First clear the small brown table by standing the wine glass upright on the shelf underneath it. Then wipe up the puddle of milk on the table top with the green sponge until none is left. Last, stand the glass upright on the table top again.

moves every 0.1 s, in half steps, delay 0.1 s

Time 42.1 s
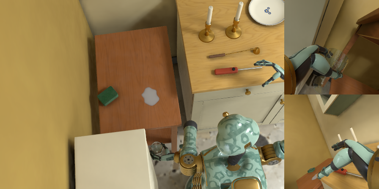C567 R597874423404517476471463588081t513490603i518589604m503590605e646877359 L475993372441531575579501562063t513496605i518422606m504421606e519938383

L476582532498538499500
L470570542498538499500
L459550559497536498500
L449530574498534499500t500486500m500505500
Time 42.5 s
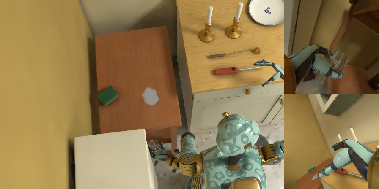C567 R597874423405517476471463588081t513490603i518589604m503590605e646877359 L470999382469531590595500532063t513496605i518422606m504421606e516954372

L444512585498532499500
L443502587497530501500
L449508574499522502500
L459518554500516500500
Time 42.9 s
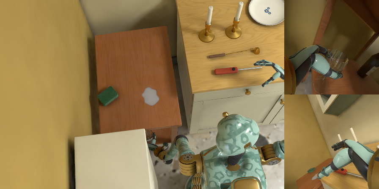C567 R597874423404517476471463588081t513490603i518589604m503590605e646877359 L459999400492532594600500509063t512496605i518421606m504420606e508956370

L473522533500510500500
L486520514
L492516504
L496514502t501489500i499508500m500504500
